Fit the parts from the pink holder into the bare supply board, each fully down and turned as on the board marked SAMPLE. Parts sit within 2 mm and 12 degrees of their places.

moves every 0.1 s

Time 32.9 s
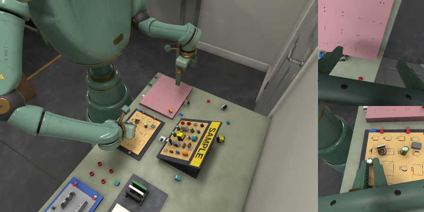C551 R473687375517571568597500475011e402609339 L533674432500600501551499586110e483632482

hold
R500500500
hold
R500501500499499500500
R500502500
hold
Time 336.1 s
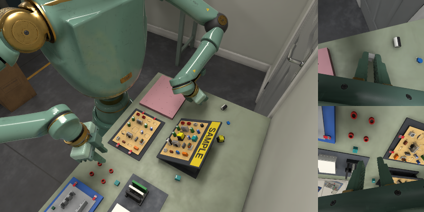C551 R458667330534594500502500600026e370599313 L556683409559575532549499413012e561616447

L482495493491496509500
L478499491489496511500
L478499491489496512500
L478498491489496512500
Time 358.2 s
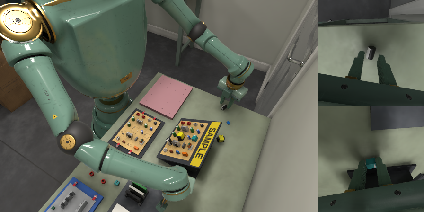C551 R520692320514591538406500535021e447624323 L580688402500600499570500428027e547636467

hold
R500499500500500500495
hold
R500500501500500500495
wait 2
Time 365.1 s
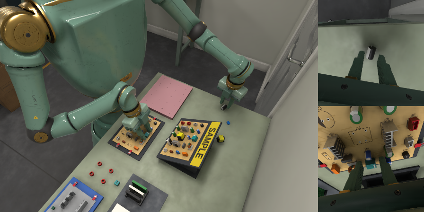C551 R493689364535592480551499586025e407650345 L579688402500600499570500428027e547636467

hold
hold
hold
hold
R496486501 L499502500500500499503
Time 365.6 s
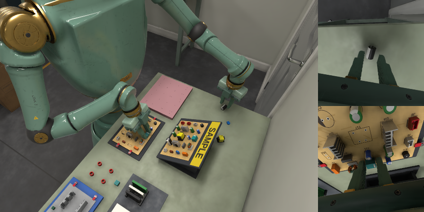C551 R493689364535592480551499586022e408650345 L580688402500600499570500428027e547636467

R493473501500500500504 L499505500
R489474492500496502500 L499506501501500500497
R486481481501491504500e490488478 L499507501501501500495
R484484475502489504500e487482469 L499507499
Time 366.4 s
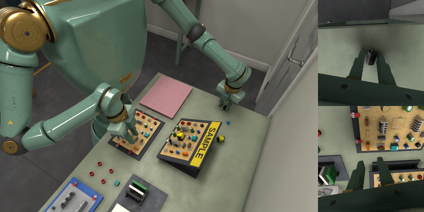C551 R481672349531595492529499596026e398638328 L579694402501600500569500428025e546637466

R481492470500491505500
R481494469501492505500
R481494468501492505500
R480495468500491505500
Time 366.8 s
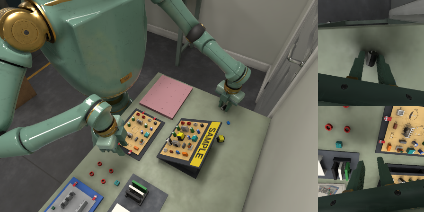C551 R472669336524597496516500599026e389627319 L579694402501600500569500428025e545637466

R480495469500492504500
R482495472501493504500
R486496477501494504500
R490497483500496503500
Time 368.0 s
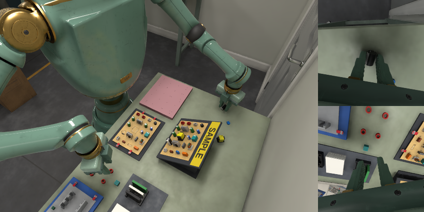C551 R462667321518598500502499600026e380614314 L579694402501600500569500428017e546637466

hold
L500500500500500500496
hold
L500500500500500500496
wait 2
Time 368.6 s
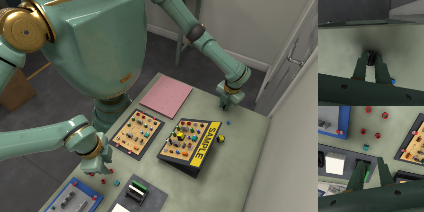C551 R462667321518598500502499600026e380614314 L579694402501600500569500428017e545637466

L497485502
L492472503
L481480505500501500500
L468494505500502501500
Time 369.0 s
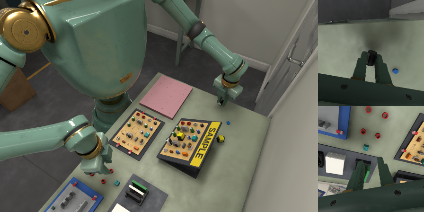C551 R462667321518598500502499600026e380614314 L573687404501600500568499427017e546637469

L462499505500502501500
L462499504500502501500
L461499505500502501500
L461499505500502501500e489507509
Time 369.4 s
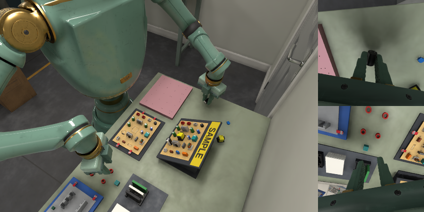C551 R462667321518598500502499600026e380614314 L557686406501600499566499425017e543639475

L461500505501502501500e488508507
L461500504501502501500
L462501504500503500500
L463502505
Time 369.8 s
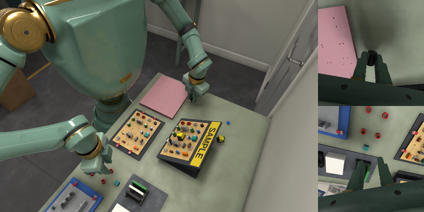C551 R462667321518598500502499600026e380614314 L540686407501600500564499423017e538642479

L463502504500502501500
L463501503500502501500
L463499503500502501500e486508500
L465500504500502501500
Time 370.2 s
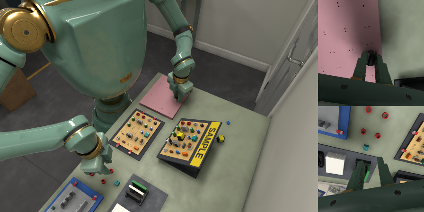C551 R462667321518598500502499600026e380614314 L524687409499600499561500421017e533645480

L478505503
L493509502
L499507500
hold
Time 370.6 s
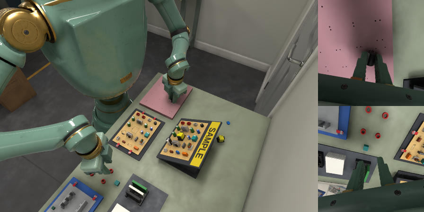C551 R463667321518598500502499600026e380614314 L520689410499600499561500421017e529646480

L500500500500501500500
hold
hold
L500500501
L500500501500499500500
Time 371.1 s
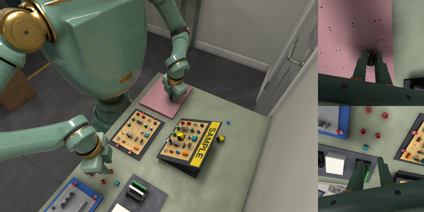C551 R462667321518598500502499600026e380614314 L520690410499600500560500420017e530646480

L500501500
hold
L499501500
hold
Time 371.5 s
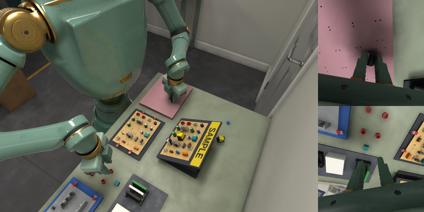C551 R462667321518598500502499600026e380614314 L520690410499600500561500421017e529646481

hold
hold
L500500500500500500515
L500500500500500500507
hold
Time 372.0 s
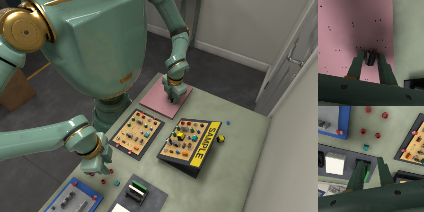C551 R462667321518598500502499600026e380614314 L520690410499600500561500421024e529646480

L500500501500500500496
hold
hold
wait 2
L500487500
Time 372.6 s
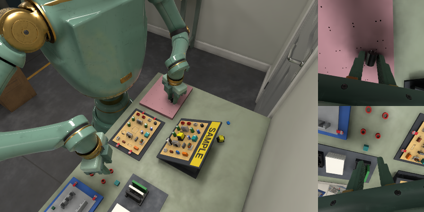C551 R462667321518598500502499600026e380614314 L520690410499600500561500421026e529646481

L503477501
L513480505499502501500e512492505
L524489510498504502504e511490515
L528493513498505503500e511488519
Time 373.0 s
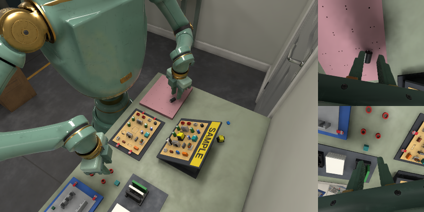C551 R462667321518598500502499600026e380614314 L526683412498600498559500419028e534643483

L527493514498505503500
L524492512498504502500
L520492509499503502500
L514494507499502502500
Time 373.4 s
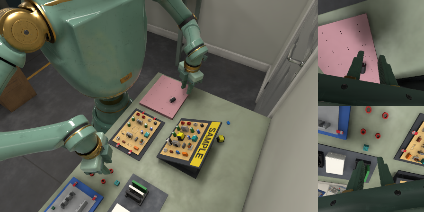C551 R462667321518598500502499600026e380614314 L536679417493600496553500415030e539637490

L510496505499502501500
L505498503500501500503
hold
L500500500500500500496
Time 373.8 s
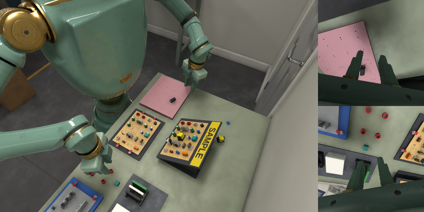C551 R462667321518598500502499600026e380614314 L539678418493600495552500415033e540636492

hold
hold
hold
B500500495
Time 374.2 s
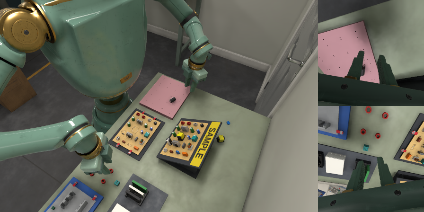C551 R462667321518598500502499600026e380614314 L539678418492600495552500414029e540636492

B500500480
L500500500500500500503 B500500464
B500500456
B500500459
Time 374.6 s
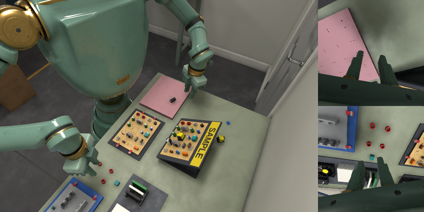C551 R450667319518598498513499599026e370614321 L537678408492600496542500409032e545636483

L499500500500500500496 B500500473
hold
R500499501500500501500
hold
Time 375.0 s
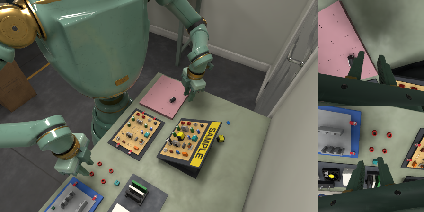C551 R447667319517598498516499599026e365614324 L536679405492600496539500408028e548636478

hold
hold
L500499501
hold
hold
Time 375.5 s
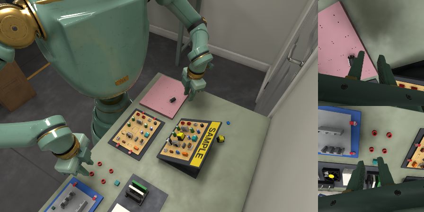C551 R447667319517599498516499599026e365614324 L536679405492600496539500408028e548636478

L500500500
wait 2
L516500490500500500504
L531500481
L536500477500500500497e507501478
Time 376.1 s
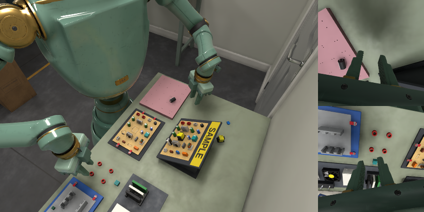C551 R447667319517599498516499599026e365614324 L545679400492600497539500408032e550635474

L536500477e505501476
L536499477e505500475
L536498477
L537499477
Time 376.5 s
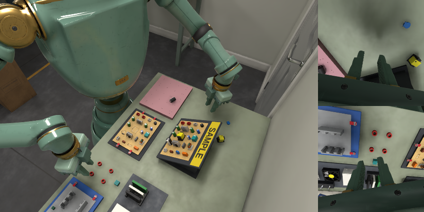C551 R447667319517599498516499599026e365614324 L561679389491600497539501408029e552635463

L536499477499500500500
L524500479498504503504
L512502480497508506500
L506503480497510508500
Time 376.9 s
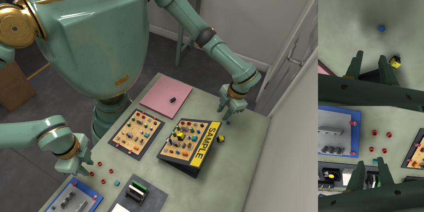C551 R447667319517599498516499599026e365614324 L570680380484599496532501405033e554633451

L505503479497510509500
L505503479497510509500
L504504480497510509500
L504504481497510509500
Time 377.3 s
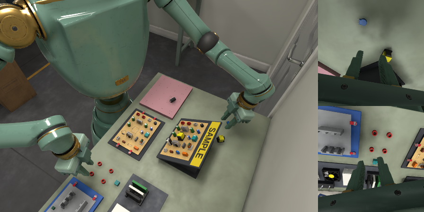C551 R447667319517599498516499599026e365614324 L572681371468595496516501401033e554630438

L504504480497509508500
L500507476498506504500
L495510474
L496507483
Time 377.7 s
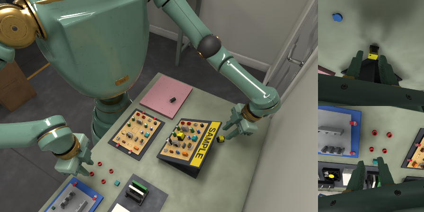C551 R447667319517599498516499599026e365614324 L571685361462592497509500400033e552625423

hold
hold
L500500501
hold
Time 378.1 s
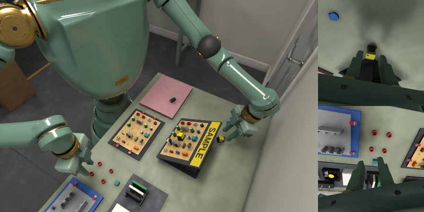C551 R447667319517599498516499599026e365614324 L571685361463593496509500400033e551624422

hold
L498502500500499500500
L496504500
L496505500
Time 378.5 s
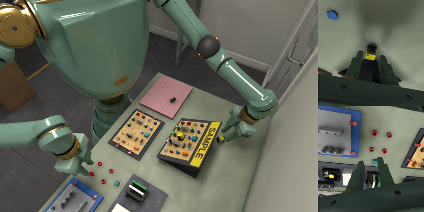C551 R447667319517599498516499599026e365614324 L570686360463593496510500400033e551625422

L496505501500499500500
L496505500
L497505500
L497504500
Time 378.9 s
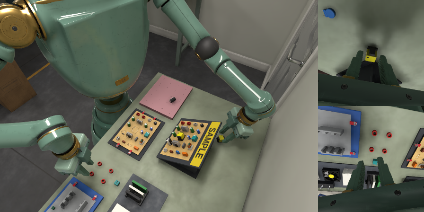C551 R447667319517599498516499599026e365614324 L569689360463593496511500401033e550626422

L497504501
L498503500
L498503500
L499502500
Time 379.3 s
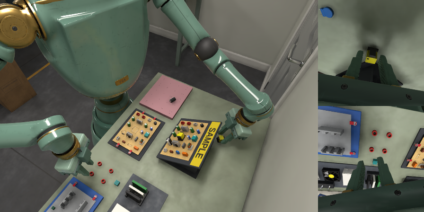C551 R447667319517599498516499599026e365614324 L568690360463593496511500401033e549627422

hold
L500500500
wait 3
L500499500499499500495
hold
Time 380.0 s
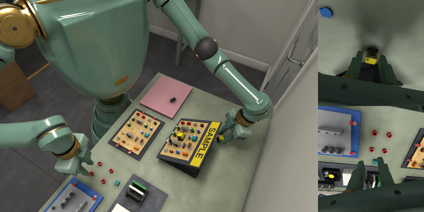C551 R447667319517599498516499599026e365614324 L568690360463593495511499401031e549627422

L500500501500500500495
L500500500500500500495
L500500500500500500495
L500499500500500500495
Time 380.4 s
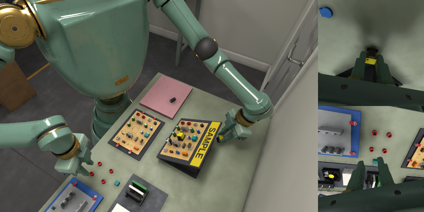C551 R447667319517599498516499599026e365614324 L568691360463593495511499401021e549627422

L499499500500500500495
hold
L500500501500500500495
hold
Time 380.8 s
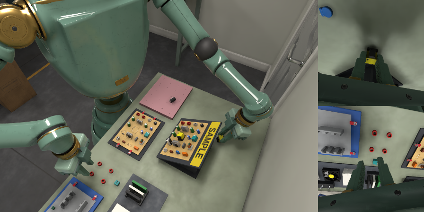C551 R447667319517599498516499599026e365614324 L568691360463593495511499401020e549627422

hold
hold
L503492503
L507485506
L508483507
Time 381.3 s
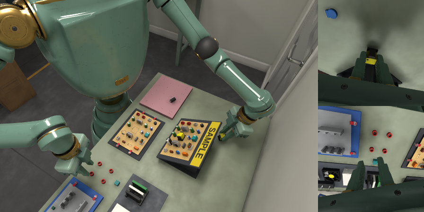C551 R447667319517599498516499599026e365614324 L569687361463593495512499401020e551627424

L506484508
L502485514500494500500
L497486521500488501500
L495487526500487501500e502514537
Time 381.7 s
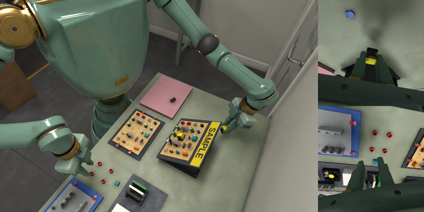C551 R447667319517599498516499599026e365614324 L570681367464593491521499402020e553630434

L495488527501486501500
L495489526501486501500
L493490525500486501500
L482492518500488501500
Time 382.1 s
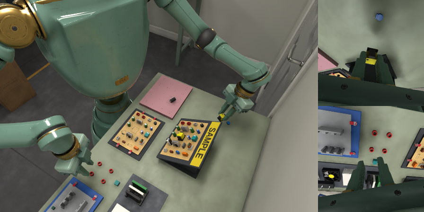C551 R447667319517599498516499599026e365614324 L568676378467593484541499409020e554633451

L470495512500490501500
L463497508500491501500
L462497507500491501500e489509520
L463496506500491501500e489509516
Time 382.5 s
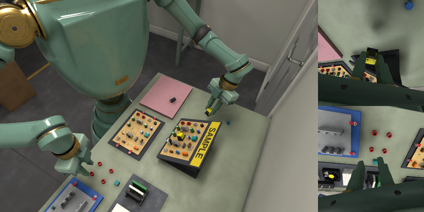C551 R447667319517599498516499599026e365614324 L554674383470593479554499416020e551637462

L463496506500491501500e490508515
L464497506500491501500e490506514
L464497506500491501500e489506513
L463496506500492501500e488506511
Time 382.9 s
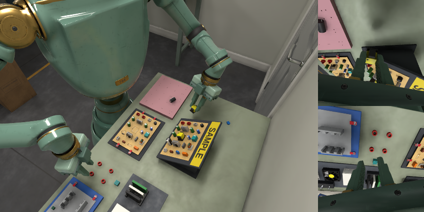C551 R447667319517599498516499599026e365614324 L538672385472593475565499424020e546640469

L463495506500492501500e488507508
L463495506500491500500e488507507
L464496506500491500500e487508505
L466500499500493500500e485510497
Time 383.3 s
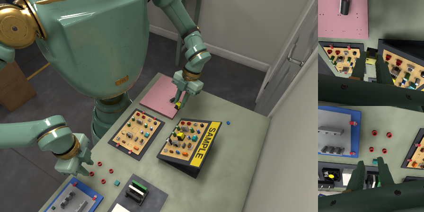C551 R447667319517599498516499599026e365614324 L522671388476593471575499433020e540643472

L467504491500495501500e483512488
L468506487500497501500e481513484
L468506486500497500500e479513483
L468505487500496500500e477512483
